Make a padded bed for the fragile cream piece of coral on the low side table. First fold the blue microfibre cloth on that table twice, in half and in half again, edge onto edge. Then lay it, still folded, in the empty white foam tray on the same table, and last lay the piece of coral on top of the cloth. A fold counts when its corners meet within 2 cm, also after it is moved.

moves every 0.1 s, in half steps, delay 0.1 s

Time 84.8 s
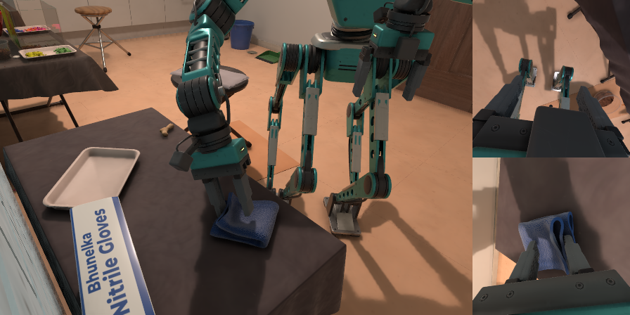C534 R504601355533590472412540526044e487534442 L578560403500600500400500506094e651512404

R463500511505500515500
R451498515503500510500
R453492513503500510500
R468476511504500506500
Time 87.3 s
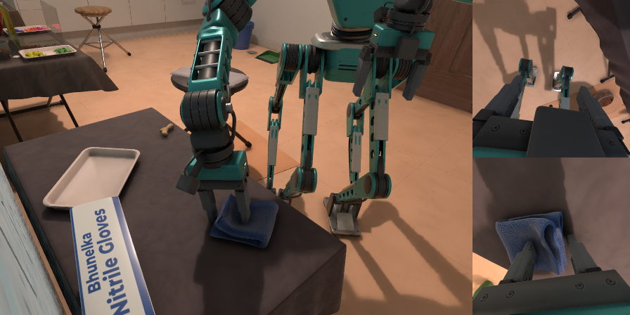C534 R502606357522598495405522522055e495528429 L578560403500600500400500506094e651512404

hold
R504510500501500498490
R501510503500500500490
R499508502500500500490
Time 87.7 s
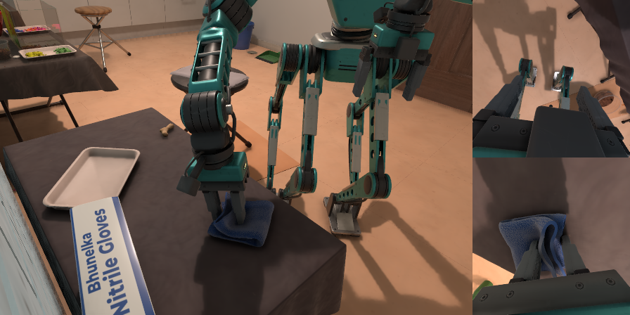C534 R502607357522597495405522521036e496528428 L578560403500600500400500506094e651512404

R499508502500500500490
R494510504501502503490
R493510506501502503490
R493510506501500503490
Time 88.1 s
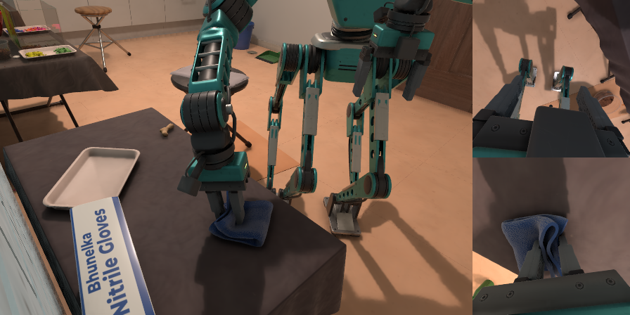C534 R502607357523597495405524521027e496528428 L578560403500600500400500506094e651512404

R493510506501500503490
R493512506503500503490
R493512506503502503491
R493512508501502503493
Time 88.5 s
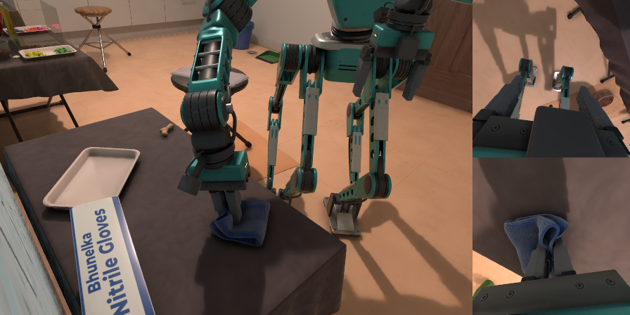C534 R503606356523597494405524521014e496528428 L578560403500600500400500506094e651512404

R493514508501500503493
R493514506503500503494
R493514506503500503494
R493514508501500503494
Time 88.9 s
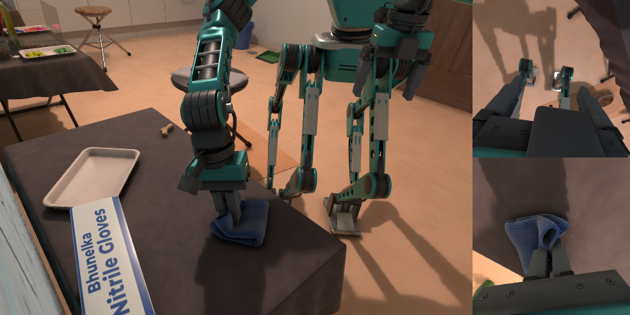C534 R502606356523597494405524521011e496528428 L578560403500600500400500506094e651512404

hold
R493514506503502503500
hold
hold
